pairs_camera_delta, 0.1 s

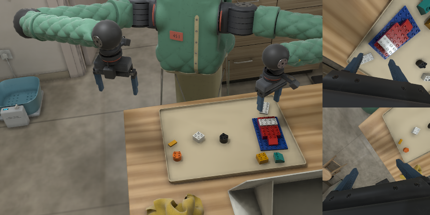R -143 -62 1258, 8 72 68, 97 12 -23, 110. L 396 -16 1408, 8 73 68, -83 42 -36, 74. Camera 1067, -8 -73 -68

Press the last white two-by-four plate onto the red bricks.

R: position x=+0 y=+1 z=+0 | L: position x=+2 y=-19 z=+21 rotation rx=-1.3 ry=-14.5 rz=-13.7
